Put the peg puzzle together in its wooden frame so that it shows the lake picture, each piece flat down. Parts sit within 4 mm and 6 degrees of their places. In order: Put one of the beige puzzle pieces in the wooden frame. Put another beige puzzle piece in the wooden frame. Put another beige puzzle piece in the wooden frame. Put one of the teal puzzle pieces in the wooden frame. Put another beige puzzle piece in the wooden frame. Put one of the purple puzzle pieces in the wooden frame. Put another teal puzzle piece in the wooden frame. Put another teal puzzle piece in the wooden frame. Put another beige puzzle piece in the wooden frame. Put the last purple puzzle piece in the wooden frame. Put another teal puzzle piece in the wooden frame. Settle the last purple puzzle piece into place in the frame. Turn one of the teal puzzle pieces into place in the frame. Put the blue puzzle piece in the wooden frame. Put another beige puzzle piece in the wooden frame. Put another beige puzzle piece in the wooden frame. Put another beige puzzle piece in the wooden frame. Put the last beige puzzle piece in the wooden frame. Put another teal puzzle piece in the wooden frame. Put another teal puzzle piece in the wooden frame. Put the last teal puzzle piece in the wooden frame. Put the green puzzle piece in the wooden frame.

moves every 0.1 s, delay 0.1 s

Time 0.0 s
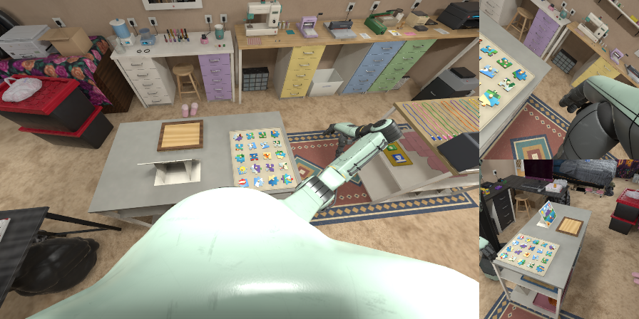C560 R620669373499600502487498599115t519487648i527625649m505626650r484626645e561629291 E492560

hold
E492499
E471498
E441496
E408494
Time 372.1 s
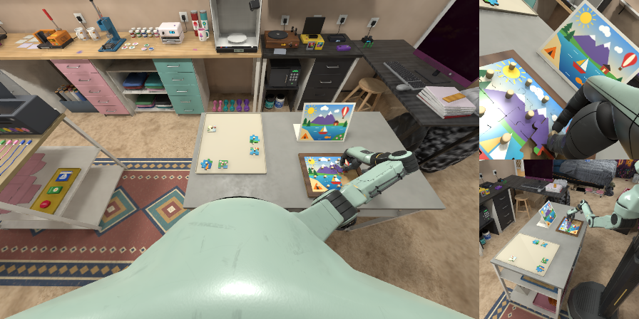C557 R637685358499600504481496598000t520543649i522569650m508553579r486550570e567625284 E500557

hold
R497500499
hold
R498501499
hold
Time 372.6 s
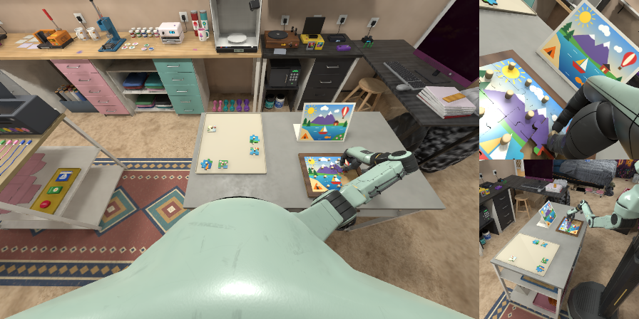C557 R636685357499600504481496598000t520543649i522569650m508553579r486550570e567626284 E500557

hold
R498501499
hold
R497502500
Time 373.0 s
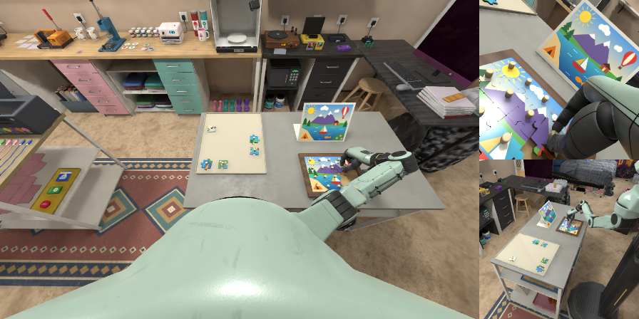C557 R637685357499600504481496598000t520542649i522569650m508553579r486550570e567625284 E500557

R497502500
R497502500
R497502500
R497502500t501507498i501495498
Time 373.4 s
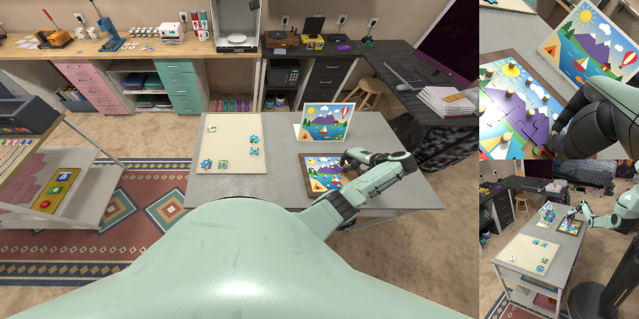C557 R637686358499600504481496598000t520542649i522568650m508553579r486550570e567625284 E500557

R497503500t501509497i501493497m500500499r500501499
Rt501510497m500500498r500501498
R497500500t501511496i501491497
Rt501512496
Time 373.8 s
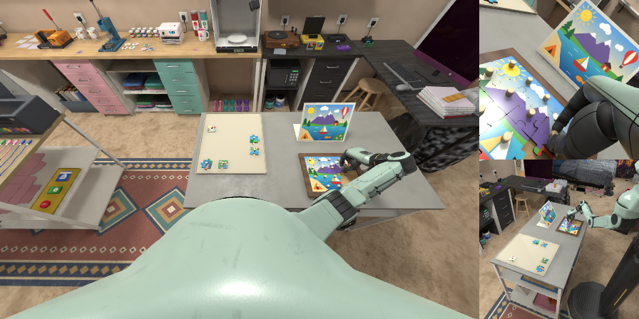C557 R637686358499600504481496598000t520542649i522568650m508554577r486551568e567625284 E500557

Rm500501499r500500499
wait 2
R498500499
Rt501507498i501494498m500500499
Rt501506499i501496499m500499501r500500501
R497500499500501500500
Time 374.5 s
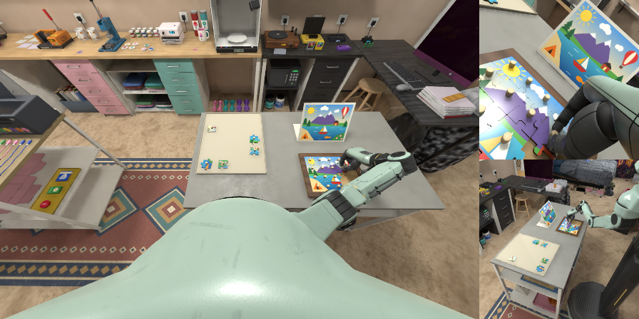C557 R637686357499600504481496598000t520543648i522568650m508554576r486551568e567625284 E500557

Rm500499502r500500502
hold
R498501499
R498501499500501500500
